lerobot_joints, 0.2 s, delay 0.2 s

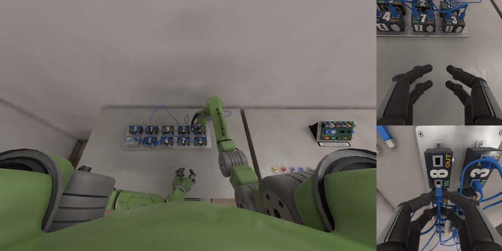R joints -8 0 39 58 61 -116 -131, 521 -44 94, 0 38 -93, -100 0 0, 6, tips 18 -11 146, 18 11 146, -18 4 145, -18 -5 145. L joints -96 -48 23 114 -8 -99 -147, 217 9 81, 60 -19 -78, -15 -98 13, 27, tips 18 21 147, 18 -21 147, -18 -21 147, -18 21 147. Torso joints 810. Base. Head 0 60. Camera 99 0 840, 49 0 -87, 0 -100 0
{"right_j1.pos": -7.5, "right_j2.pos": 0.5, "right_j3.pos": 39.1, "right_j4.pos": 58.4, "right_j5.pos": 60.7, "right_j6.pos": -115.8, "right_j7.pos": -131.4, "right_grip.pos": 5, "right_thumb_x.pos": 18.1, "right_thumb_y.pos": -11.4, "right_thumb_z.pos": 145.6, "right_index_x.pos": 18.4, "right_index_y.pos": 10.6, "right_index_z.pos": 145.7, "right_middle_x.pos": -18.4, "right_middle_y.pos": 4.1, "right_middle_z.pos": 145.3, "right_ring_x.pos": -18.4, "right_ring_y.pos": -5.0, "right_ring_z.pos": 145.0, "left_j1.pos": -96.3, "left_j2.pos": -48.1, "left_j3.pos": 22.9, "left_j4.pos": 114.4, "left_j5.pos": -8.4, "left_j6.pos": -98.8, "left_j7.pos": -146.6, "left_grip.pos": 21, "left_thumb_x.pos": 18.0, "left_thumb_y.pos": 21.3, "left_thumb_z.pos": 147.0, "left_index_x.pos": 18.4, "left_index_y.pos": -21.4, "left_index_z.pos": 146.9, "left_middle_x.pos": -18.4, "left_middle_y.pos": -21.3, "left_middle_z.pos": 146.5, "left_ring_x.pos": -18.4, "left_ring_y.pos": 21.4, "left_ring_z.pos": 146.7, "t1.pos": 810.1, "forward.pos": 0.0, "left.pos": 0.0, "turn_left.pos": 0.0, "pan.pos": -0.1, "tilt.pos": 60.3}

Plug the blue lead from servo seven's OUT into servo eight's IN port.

{"right_j1.pos": -7.0, "right_j2.pos": 0.7, "right_j3.pos": 38.3, "right_j4.pos": 58.1, "right_j5.pos": 60.9, "right_j6.pos": -115.0, "right_j7.pos": -132.6, "right_grip.pos": 0, "right_thumb_x.pos": 18.2, "right_thumb_y.pos": 17.5, "right_thumb_z.pos": 128.0, "right_index_x.pos": 18.4, "right_index_y.pos": -30.7, "right_index_z.pos": 116.0, "right_middle_x.pos": -18.4, "right_middle_y.pos": -33.9, "right_middle_z.pos": 114.2, "right_ring_x.pos": -18.4, "right_ring_y.pos": 33.1, "right_ring_z.pos": 116.0, "left_j1.pos": -96.3, "left_j2.pos": -48.1, "left_j3.pos": 22.9, "left_j4.pos": 114.4, "left_j5.pos": -8.4, "left_j6.pos": -98.7, "left_j7.pos": -146.7, "left_grip.pos": 21, "left_thumb_x.pos": 18.0, "left_thumb_y.pos": 21.5, "left_thumb_z.pos": 147.1, "left_index_x.pos": 18.4, "left_index_y.pos": -21.0, "left_index_z.pos": 147.0, "left_middle_x.pos": -18.4, "left_middle_y.pos": -21.9, "left_middle_z.pos": 146.2, "left_ring_x.pos": -18.4, "left_ring_y.pos": 21.6, "left_ring_z.pos": 146.8, "t1.pos": 810.1, "forward.pos": 0.1, "left.pos": 0.2, "turn_left.pos": 0.0, "pan.pos": -0.2, "tilt.pos": 60.3}
